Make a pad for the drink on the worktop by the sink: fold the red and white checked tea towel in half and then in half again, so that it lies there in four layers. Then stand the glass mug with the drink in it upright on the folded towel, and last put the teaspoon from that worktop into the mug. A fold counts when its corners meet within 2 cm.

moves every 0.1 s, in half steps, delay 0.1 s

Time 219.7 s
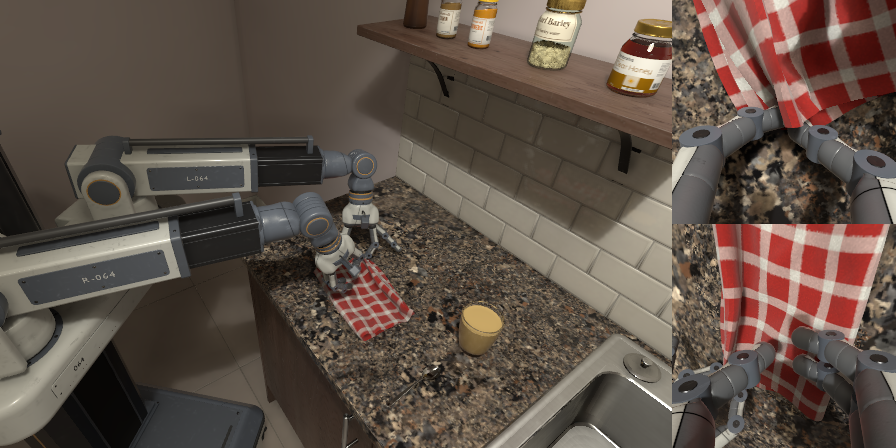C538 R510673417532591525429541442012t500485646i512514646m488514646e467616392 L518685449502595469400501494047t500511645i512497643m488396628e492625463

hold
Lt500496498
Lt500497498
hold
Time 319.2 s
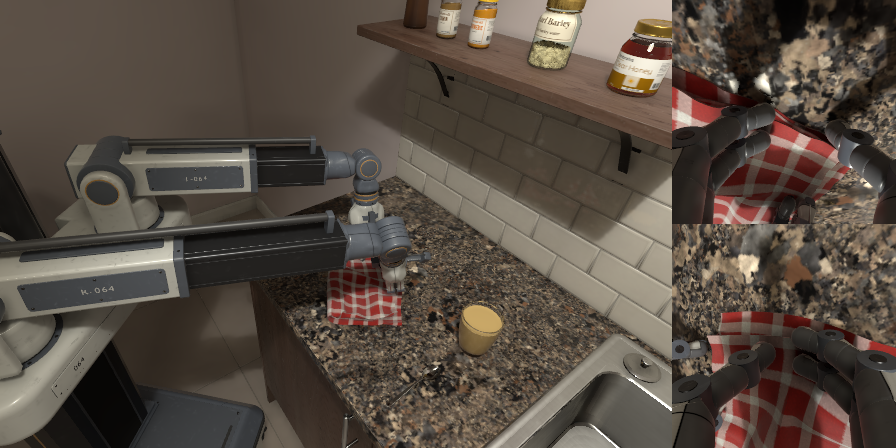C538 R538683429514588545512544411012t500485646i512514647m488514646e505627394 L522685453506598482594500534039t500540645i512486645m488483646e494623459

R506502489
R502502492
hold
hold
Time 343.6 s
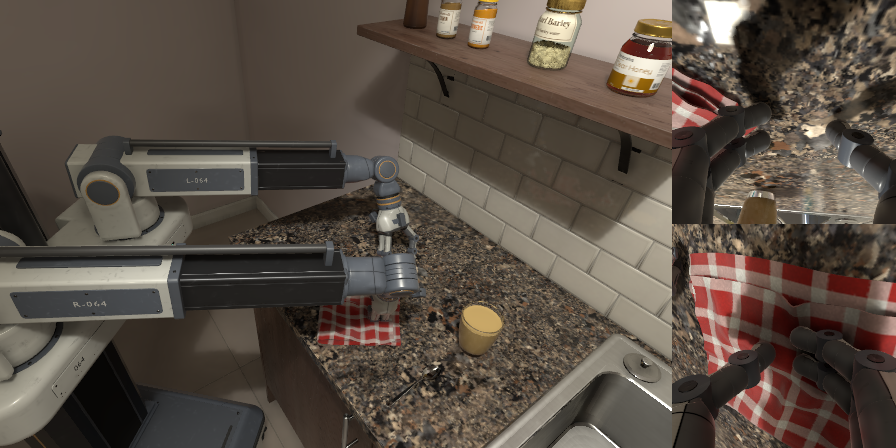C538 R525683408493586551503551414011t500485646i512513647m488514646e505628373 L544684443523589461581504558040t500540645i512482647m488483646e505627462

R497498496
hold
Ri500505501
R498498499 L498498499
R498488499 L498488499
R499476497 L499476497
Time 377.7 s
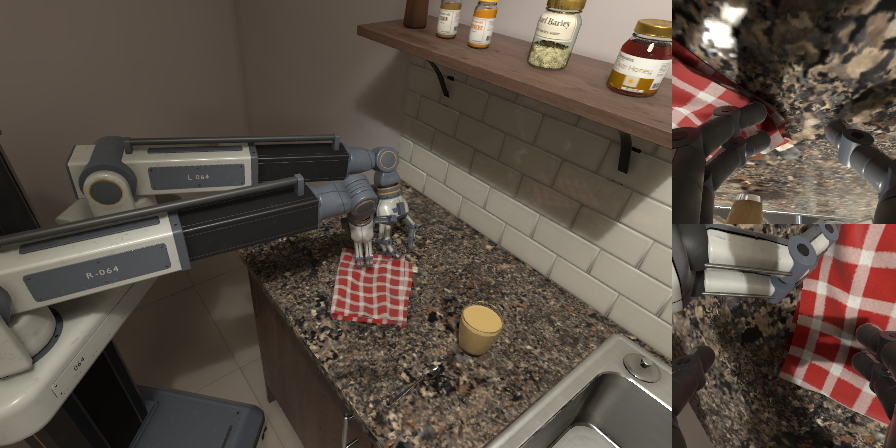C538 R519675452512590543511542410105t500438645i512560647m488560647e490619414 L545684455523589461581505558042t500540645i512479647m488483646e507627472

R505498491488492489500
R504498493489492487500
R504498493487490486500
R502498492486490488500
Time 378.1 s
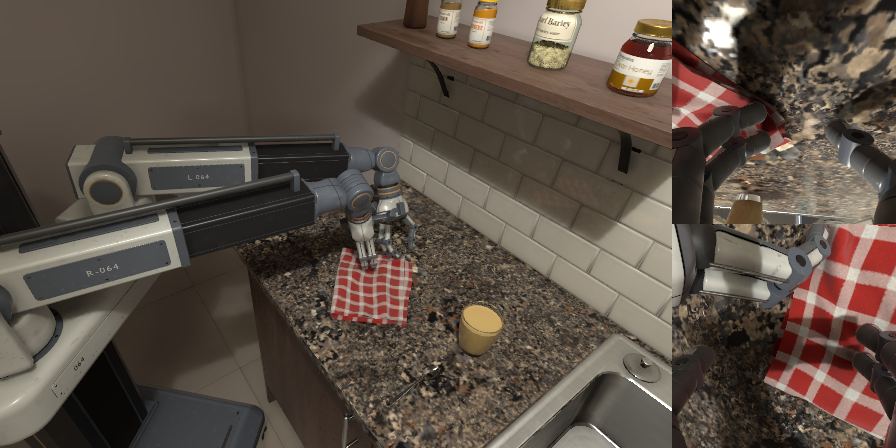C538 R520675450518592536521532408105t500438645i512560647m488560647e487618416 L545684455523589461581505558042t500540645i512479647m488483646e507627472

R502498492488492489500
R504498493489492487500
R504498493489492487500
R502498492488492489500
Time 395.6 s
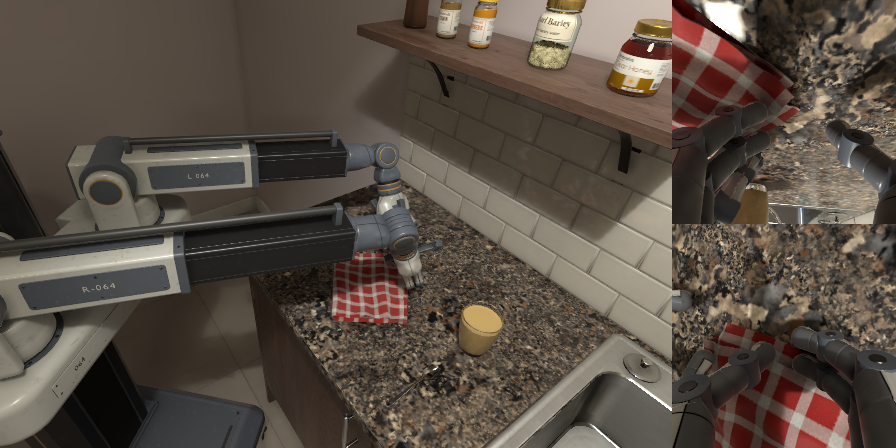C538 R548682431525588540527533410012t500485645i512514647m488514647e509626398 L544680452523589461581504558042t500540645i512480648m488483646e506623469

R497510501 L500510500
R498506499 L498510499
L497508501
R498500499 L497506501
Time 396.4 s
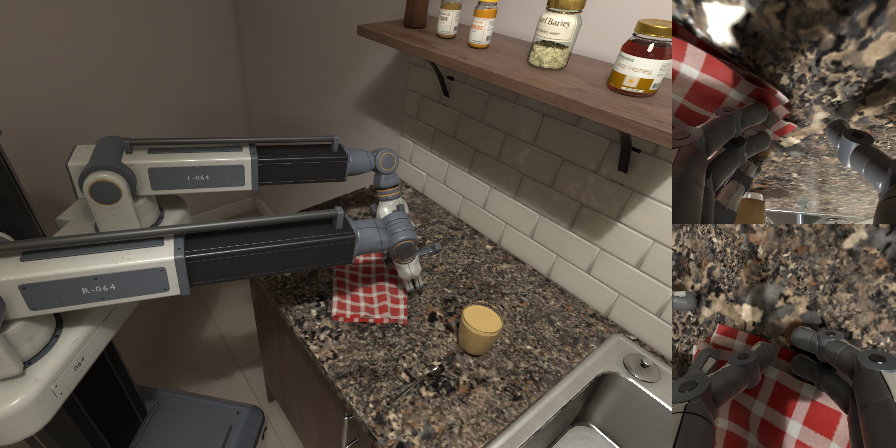C538 R548684431525588540527533410011t500485645i512514647m488512646e509627398 L544684453523589461581504558042t500540645i512480647m488483646e506626470

L497500510
Rm500504501 L497500510
L497500510
Rm500505502 L497500510
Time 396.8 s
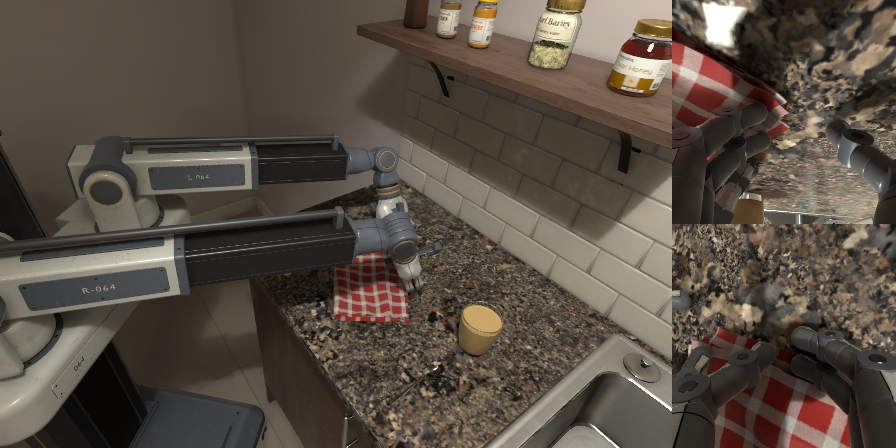C538 R548684431525588540527533410011t500485645i512514647m488512646e509627398 L544684455523589461581504558042t500540645i512479647m488483646e506626472

L497500510
hold
Rm500505502
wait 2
Rm500506502 L498498504
L498498508
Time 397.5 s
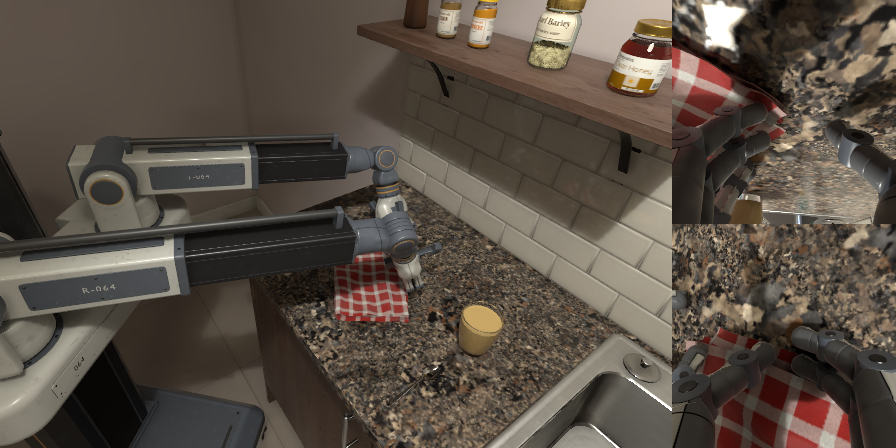C538 R548684431525588540527533410011t500485645i512514647m488513646e509627398 L544684456523589461581504558042t500540645i512479647m488483646e506626473

L498498508
Rm500506503 L498496508
L499486506
Rm500507503 L497478505
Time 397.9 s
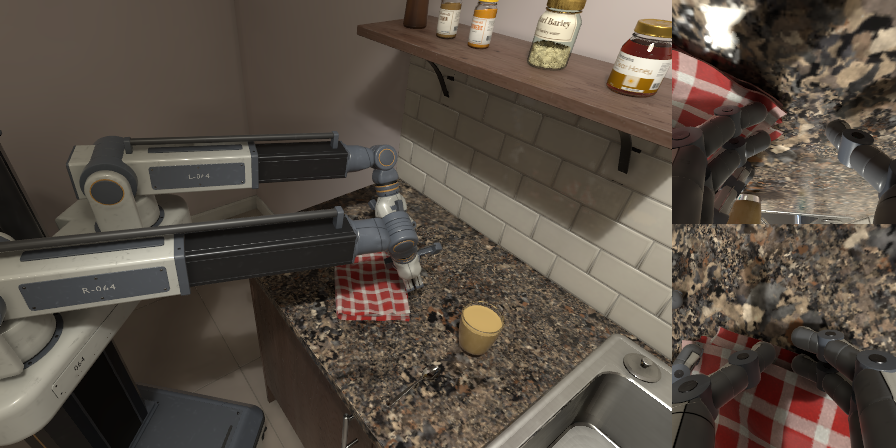C538 R548684431525588540527533410011t500485645i512514647m488513646e509627398 L544684458523589461581504558042t500540645i512479648m488483646e506626474

L494480511
L492488514
L494494511
hold
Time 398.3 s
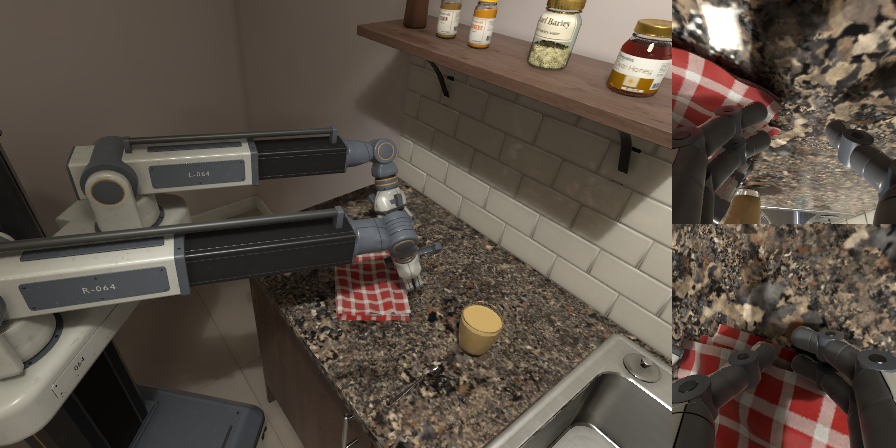C538 R548684431525588540527533410011t500485645i512514647m488513647e509627398 L543681460523589461581504558042t500540645i512480648m488483646e505624476

Rm500508502
hold
R498500499
R499492497 L497500501
R503484499501500498500 L496502503
R510486499502502496500 L496506503
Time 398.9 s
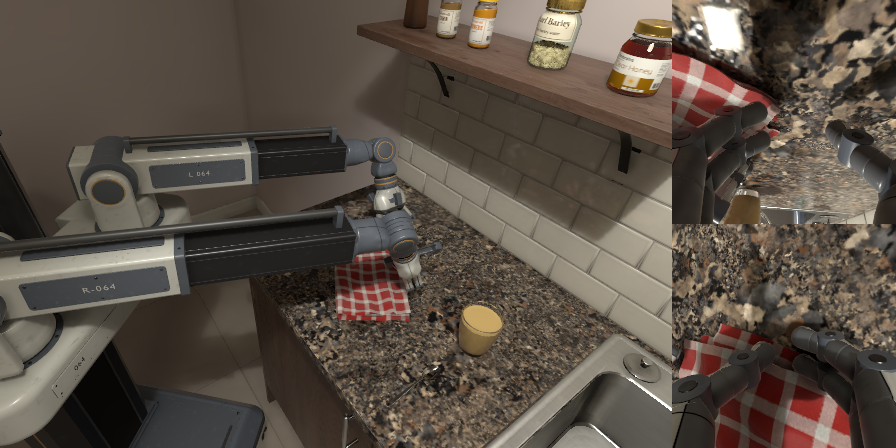C538 R548683431525588540527533410013t500485645i512514647m488517648e509626398 L543681461523589461581504558042t500540645i512480648m488483646e505624477

R512492500502504492500m500498499 L496508503
R510500499m500495498 L497508501
R503506499504500497500m500494498 L498506499
R501508498 L498506499
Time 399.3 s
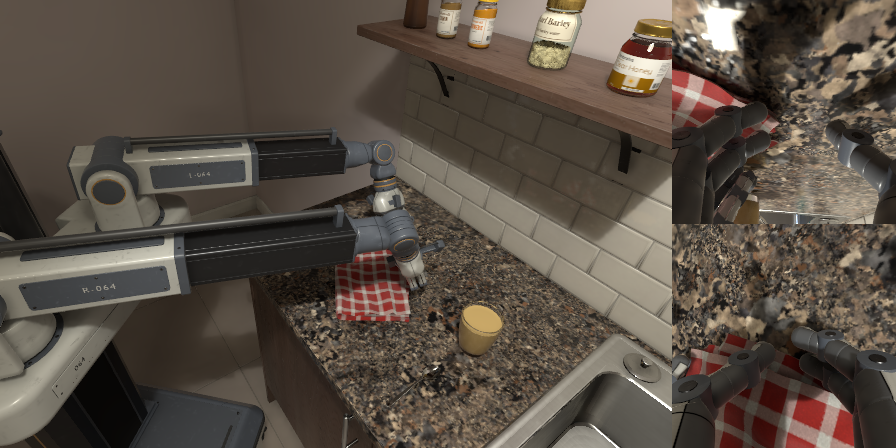C538 R551682431529587541527533410013t500485645i512514647m488517647e509627397 L543683461523589461581504558042t500540645i512480648m488483646e505626477

R498506499 L501504498
R498502499 L503500499
L505500498
R498500499m500501501 L508500498
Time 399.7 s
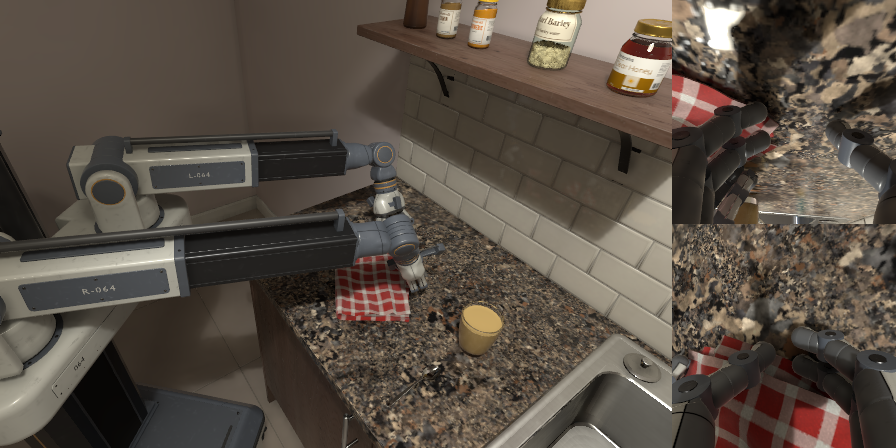C538 R551684431529586542527534410011t500485645i512514647m488513646e509628397 L543684461523589461581504558042t500540645i512479648m488483646e506627477

L508500498
L507500499
L507500499i500500501
Rm500502502 L510500499
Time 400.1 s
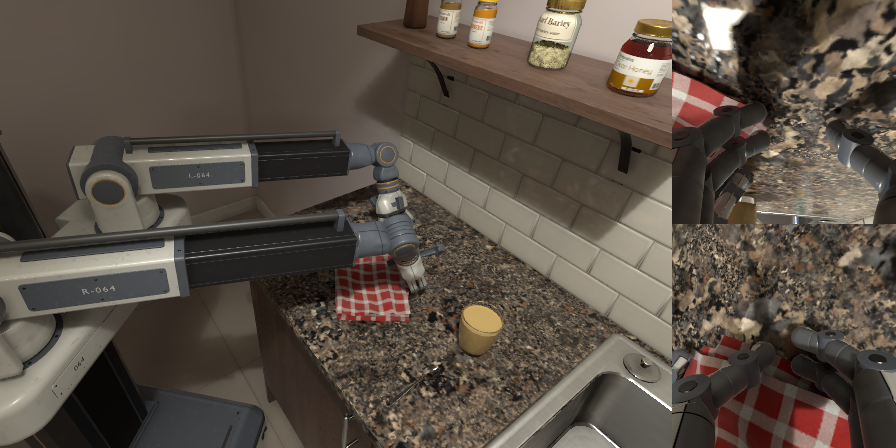C538 R551684431529586542527534410011t500485645i512514647m488513646e509628397 L545684461523589461581505558042t500540645i512479647m488483646e507627477

Rm500503502 L510500499
R497500501499500502500 L508500498
R497500501498498504500 L507502499i500501500
Rm500504501 L505502498
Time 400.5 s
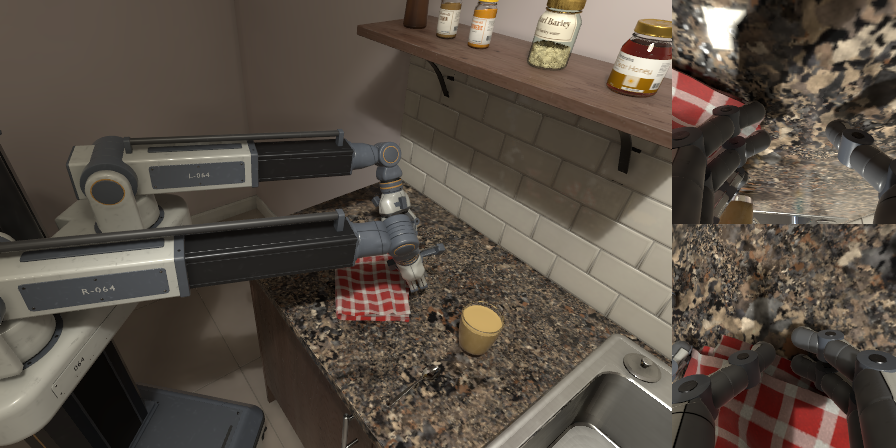C538 R550684431528586541527534410011t500485645i512514647m488513646e510628397 L547684461523589461581505558043t500540645i512478648m488483646e509627477

Li500501500
Li500501500
hold
R498498499m500504502 L498500499
R497490501502502496500 L496492498
R497482501504504493500m500505502 L496484495
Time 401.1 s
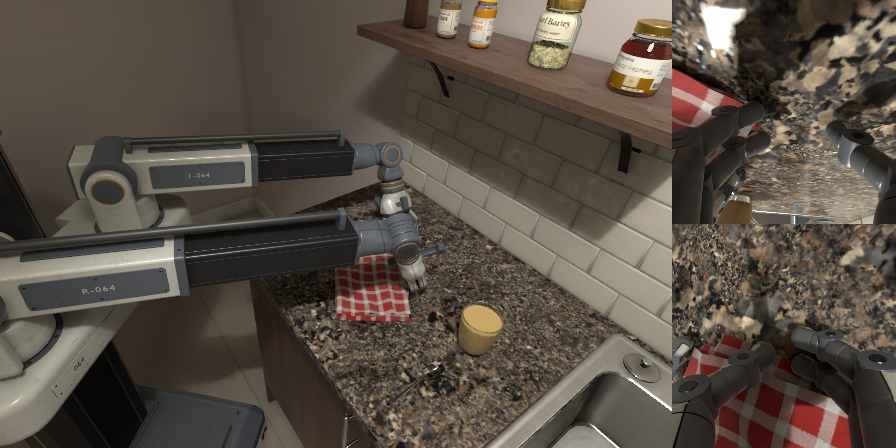C538 R550683431528587541528534410011t500485645i512514647m488513647e509627398 L547684461523589461581505558043t500540645i512478648m488483646e509626477

R498478504503508495500m500503501 L492480493
R499480506503514499500m500499499 L491484495
R500488509508520507500m500497499 L493490496
R500494509512526511500 L494494494
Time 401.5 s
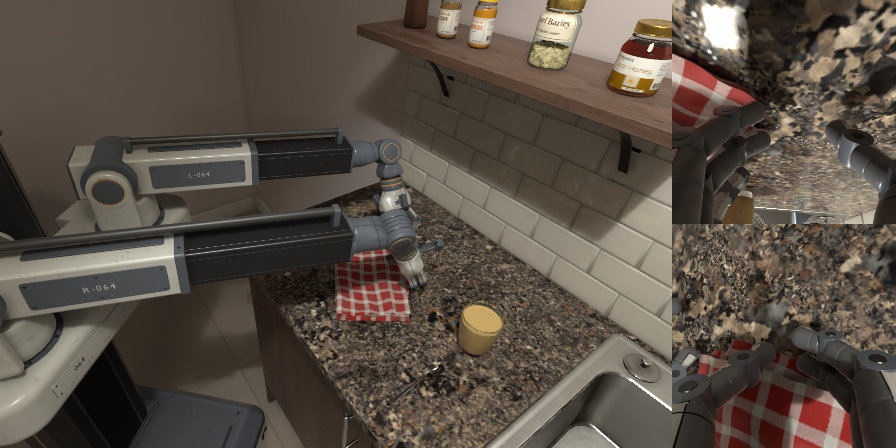C538 R551680432533585541521536409013t500485645i512514647m488516648e507625399 L546681460523589461581504558043t500540645i512478648m488483646e508624476

R500498509515528510500m500498499 L494496494
R498498508515530506500 L494496494
R498498508513532505500 L494496494
R498496508513532505500 L494496494
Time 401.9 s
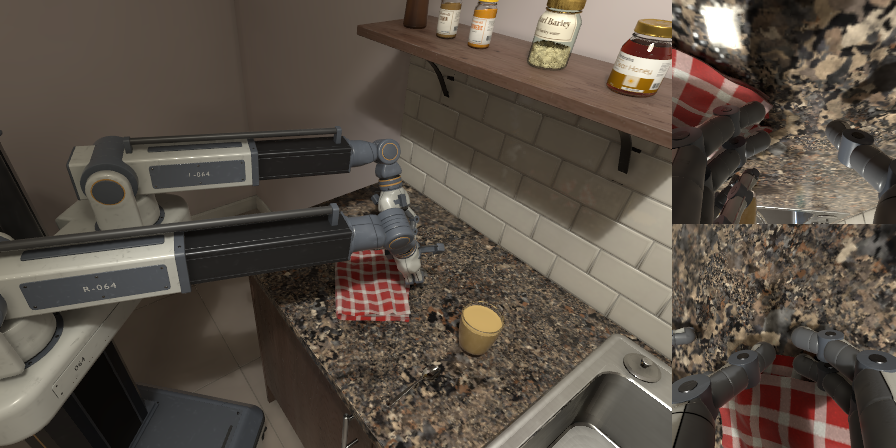C538 R551680434536583543498546411012t500485645i512514647m488514647e505627400 L546681459523589461581504558043t500540645i512478648m488483646e507624475

R501496507513530505500 L494496494
R501496507513530505500 L494496494
R500496509512532502500 L493496496
R497498510512532502500 L493496496
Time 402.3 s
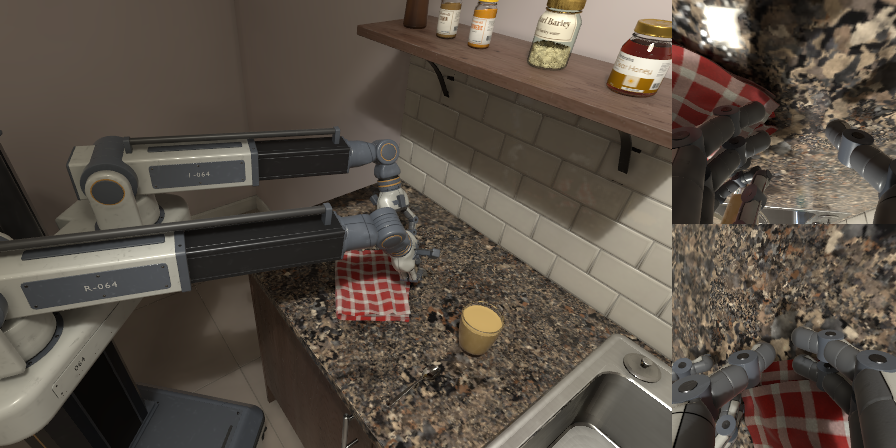C538 R552680436543580541476554419012t500485645i512514647m488514646e502628402 L545681459523589461581504558043t500540645i512478648m488483646e506624475

R498498508513532505500 L494498494
R499498506513528505500 L496500495
R499504506508520502500 L496504495
R498510504504510502500 L495510497
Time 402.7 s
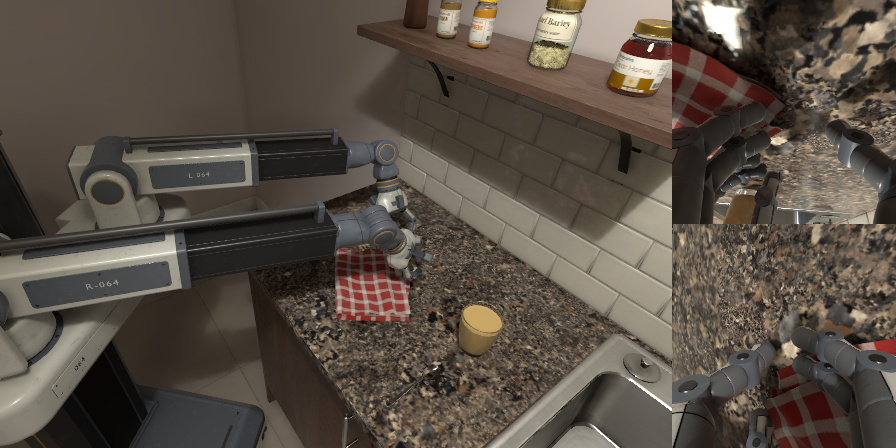C538 R552680438549578538458560432012t500485645i512514647m488514646e499629405 L544681458523589461581504558043t500540645i512478648m488483646e506624474

R499512502 L496514498
R498512499 L498512499
R496506500 L498506499
hold
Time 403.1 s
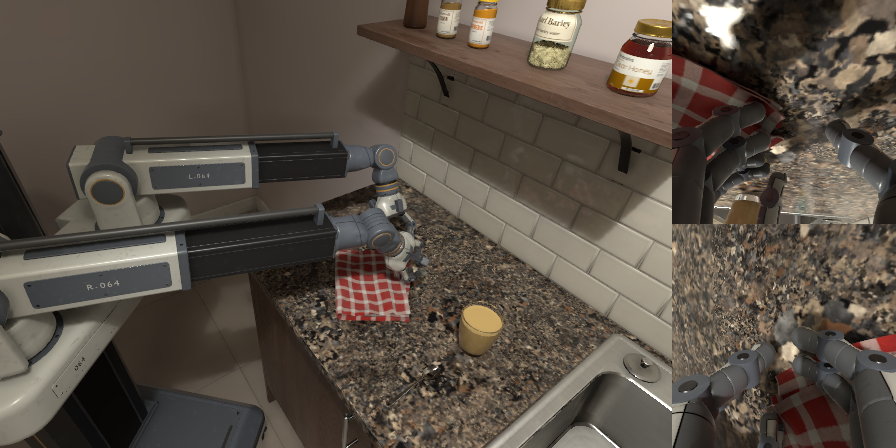C538 R552683438550578538456560433011t500485645i512514647m488514646e499632406 L544684458523589461581504558043t500540645i512478648m488483646e506626474

hold
R500498500
hold
R498498504m500501501
R496498507
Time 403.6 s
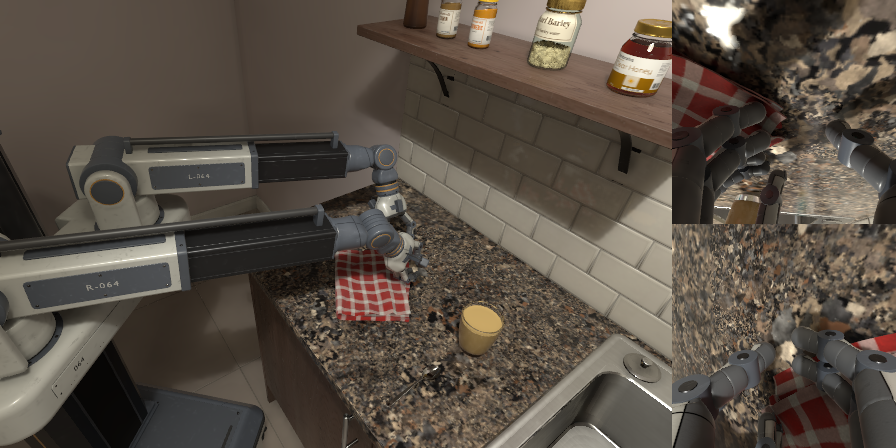C538 R552683439550578538456560433011t500485645i512514647m488513646e499632406 L544684458523589461581505558043t500540645i512478648m488483646e506627474

R496500507
R496500507m500502500
R495498509
R495498509
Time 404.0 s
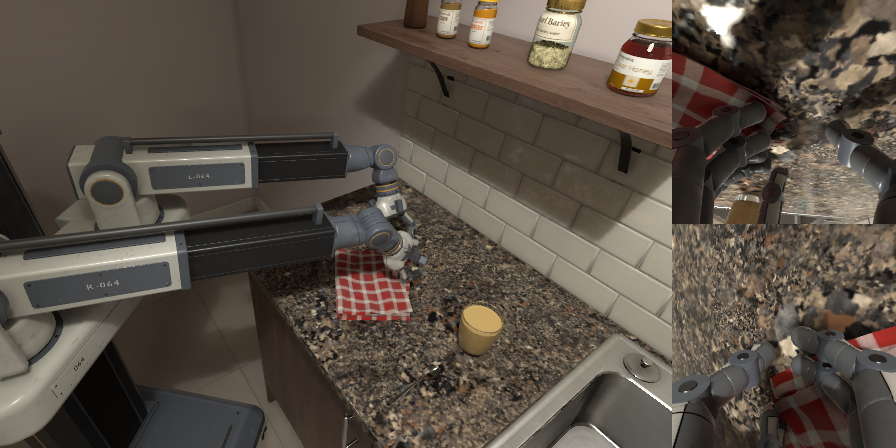C538 R551683441550578538456560433011t500485645i512514647m488513646e498632407 L544684458523589461581505558043t500540645i512478648m488483646e506627474

R496498507
R496498507m500502501
R497498505
hold
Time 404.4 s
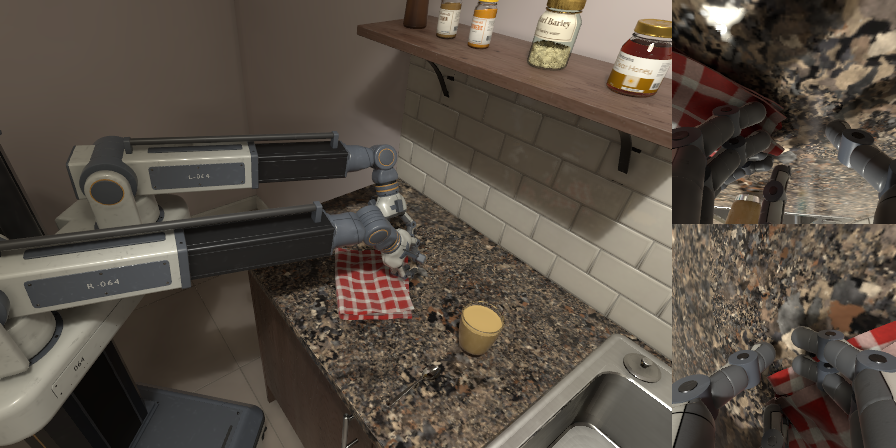C538 R551683442550578538456560433012t500485645i512514647m488514646e498632409 L544684458523589461581505558043t500540645i512478648m488483646e506627474

Rm500502501
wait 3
R497500501m500503501
R495500502
R494498503
R494498503
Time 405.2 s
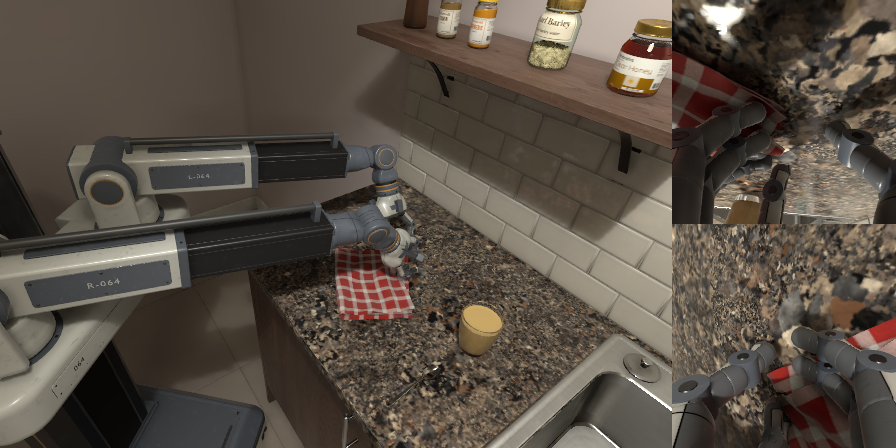C538 R550683442550578538456560433012t500485645i512514647m488514646e497632409 L544684458523589461581505558043t500540645i512478648m488483646e506627474

R494498503
R494500503
R495500502
R493498501
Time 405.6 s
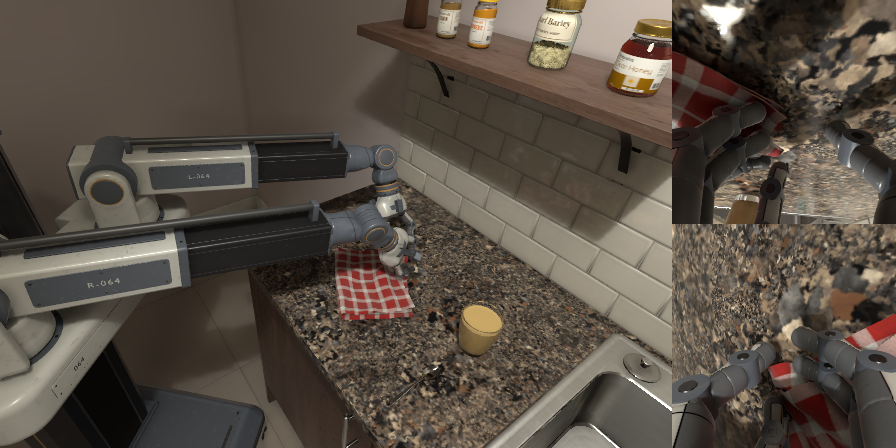C538 R549683443550578538456560433012t500485645i512514647m488514646e496632409 L544684458523589461581505558043t500540645i512478648m488483646e506627474

hold
hold
hold
R504500497
R507500495
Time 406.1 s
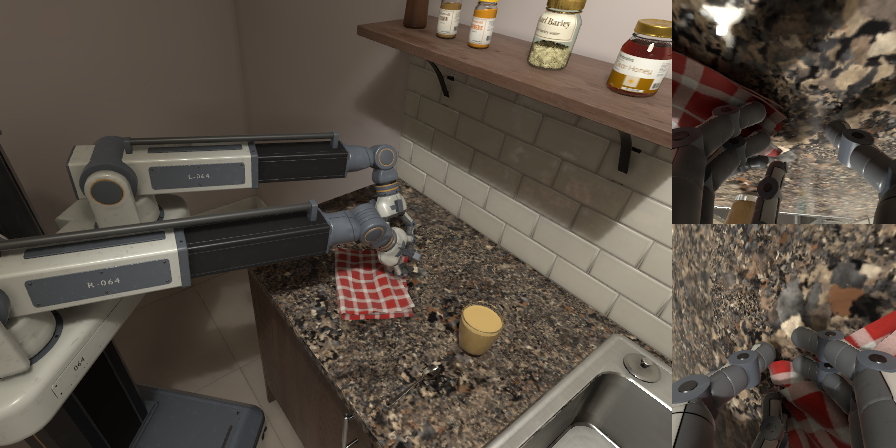C538 R549683443550578538456560433012t500485645i512514647m488514647e496632409 L544684458523589461581505558043t500540645i512478648m488483646e506627474

R508500493
R508498493
R507498492
R506500489m500504501
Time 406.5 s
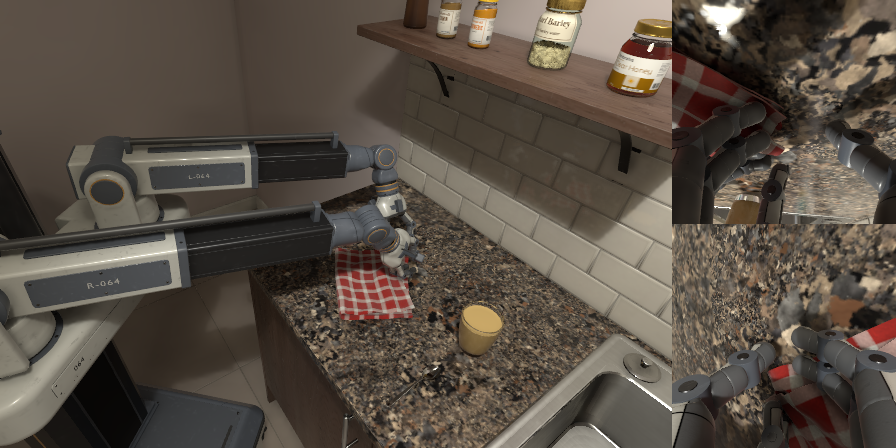C538 R550683442549578538456560433012t500485645i512514647m488514647e498632408 L544684458523589461581505558043t500540645i512478648m488483646e506627474

R504500489
R504498489
R504498489
R504500489
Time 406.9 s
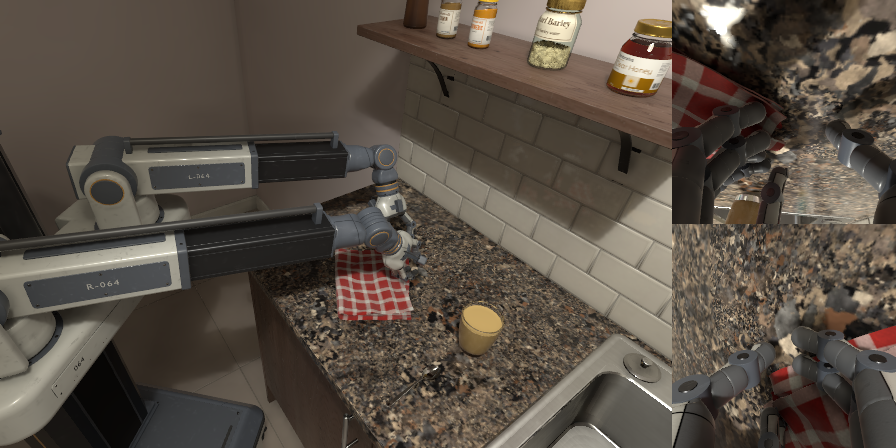C538 R551683440550578538456560433012t500485645i512514647m488514646e499632407 L544684458523589461581505558043t500540645i512478648m488483646e506627474

R502500488
R501498489m500504502
hold
hold
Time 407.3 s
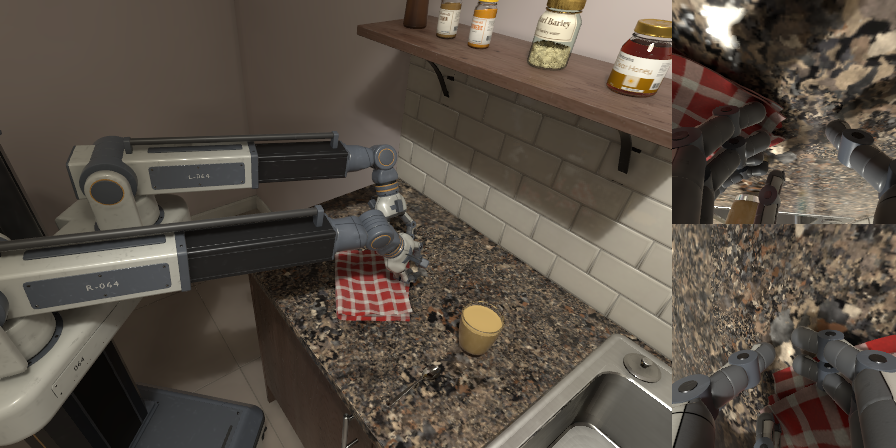C538 R552683438550578538456560433012t500485645i512514647m488514647e499632405 L544684458523589461581505558043t500540645i512478648m488483646e506627474

hold
R498486499 L498492499
R494474499499498497500 L498480499
R487472502495488497500m500501500 L501480498
R478480506490476497500m500498499 L502484496
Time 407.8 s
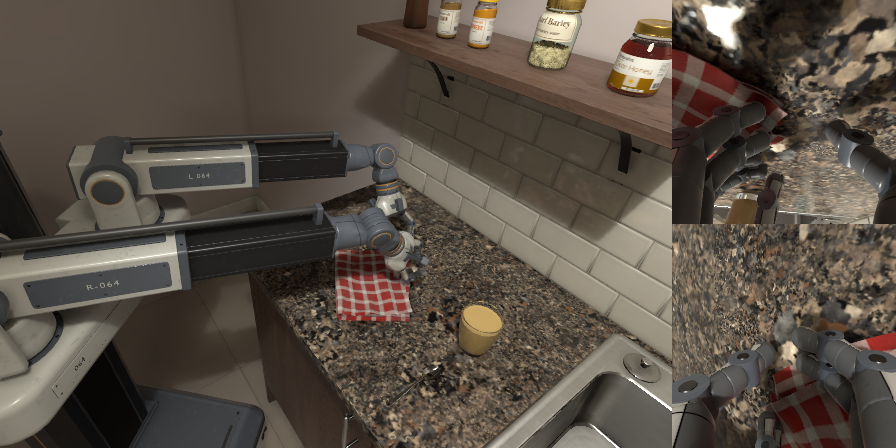C538 R551680438550578538458560432013t500485645i512514647m488517648e498629405 L544682458523589461581504558043t500540645i512478648m488483646e506624474

R474488511487470495500m500497499 L502492496
R471492512488468493500 L504496497
R468494512487466495500 L504496497
R469494511485466494500m500499499 L504496497
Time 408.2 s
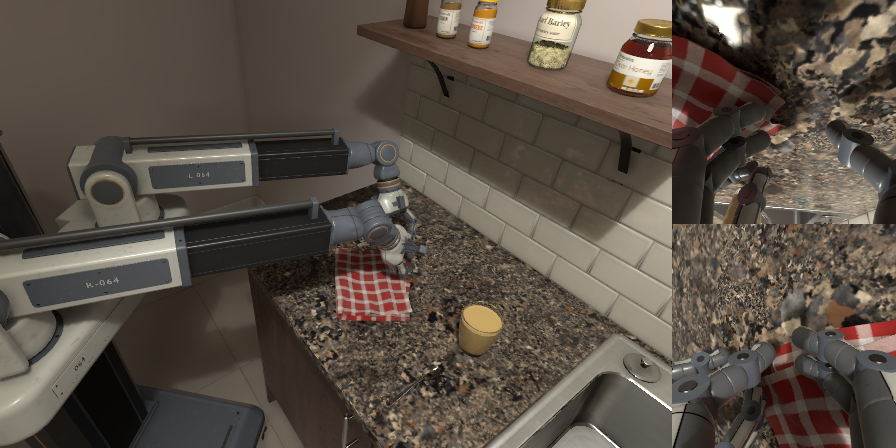C538 R546679440544580541476554419012t500485645i512514647m488515647e496626405 L545681457523589461581504558043t500540645i512478648m488483646e507624474

R469492511485466494500 L504496497
R471492512487466495500 L504496497
R471494512487464495500 L504496497
R469494511484464496500 L504496497
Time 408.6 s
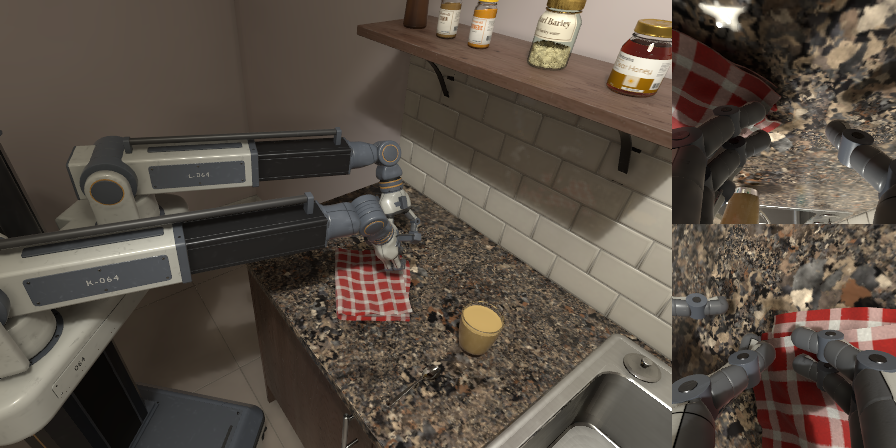C538 R540678443536583542500545411011t500485645i512514647m488514646e495624407 L546681457523589461581504558043t500540645i512478648m488483646e508624473

R468494512484466496500 L505496496
R468496517487468495500 L505496496
R460496519490478497500 L506496497
R447498521496488500500 L509498496
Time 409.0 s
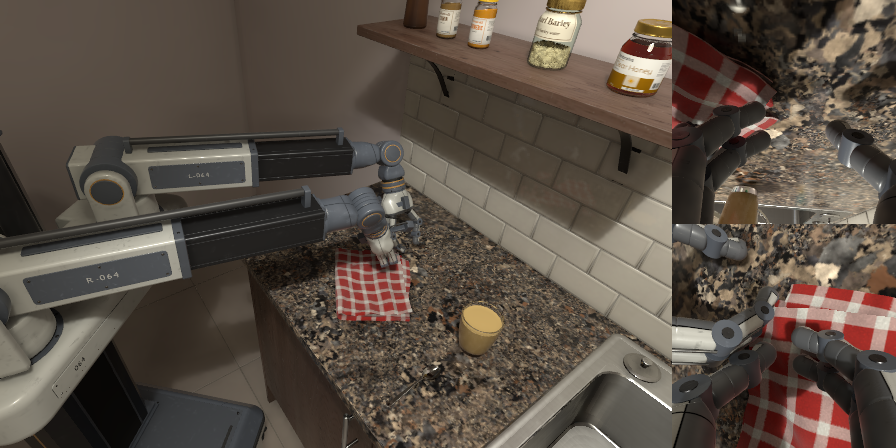C538 R533677446529586542524535410011t500485645i512514647m488514646e492622410 L548681457523589461581504558043t500540645i512478648m488483646e510624473

R438500526498496499500 L511498497
R435502528 L511498497
R441504525500500500500 L509498496
R450506521 L506500497
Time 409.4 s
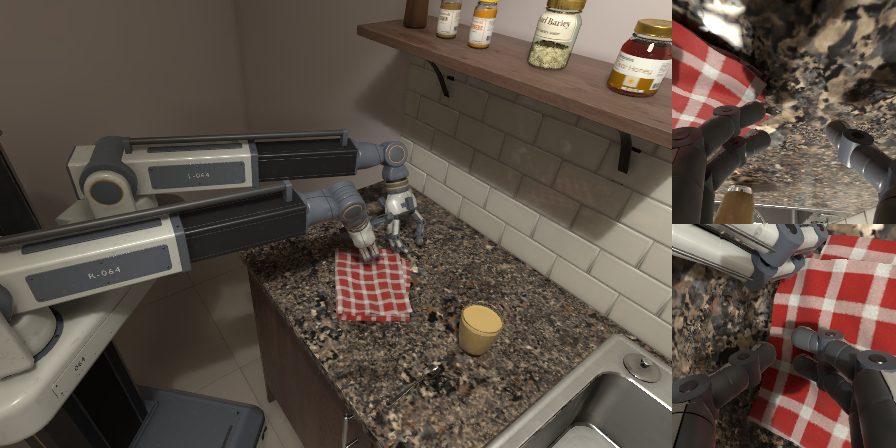C538 R520678452528587541527534410011t500485645i512514647m488514646e480623414 L550681456523589461581504558043t500540645i512478648m488483646e512624473

R468512512 L504508497
R486520504 L501512498
R497520501 L501512498
R498516499 L498510499
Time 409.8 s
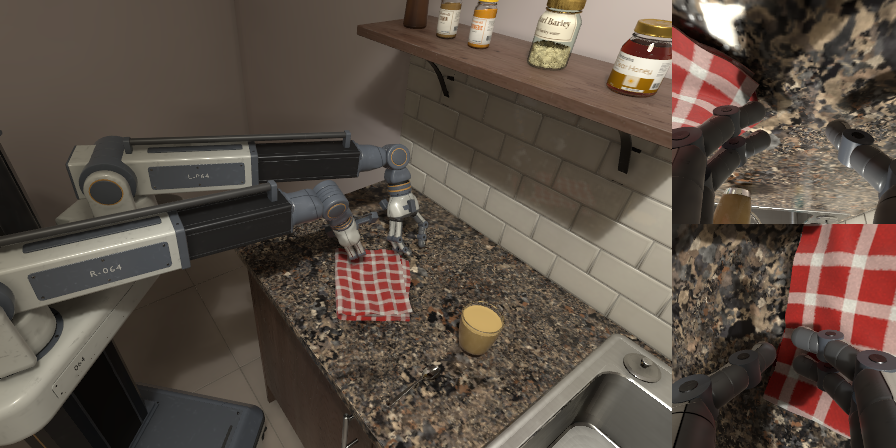C538 R515682454528587541527534410011t500485645i512514647m488514646e477626416 L551683456523589461581504558043t500540645i512478648m488483646e513626473

L498504499
L498502499
Rm500502501
hold
